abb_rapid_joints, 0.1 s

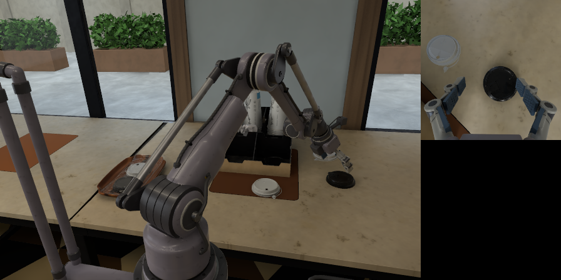R joints 25 59 133 -16 60 -151, 610 -341 59, 36 -42 -83, -76 -65 0, 98. Camera -378 -170 593, 88 24 -42, 24 -97 -5
MoveAbsJ [24.7,58.7,132.8,-15.6,59.9,-150.8], vmax, fine, tool0;
g_MoveTo 97.7;

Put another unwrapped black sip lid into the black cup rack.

MoveAbsJ [25.4,55.3,133.3,-16.6,60.4,-148.8], vmax, fine, tool0;
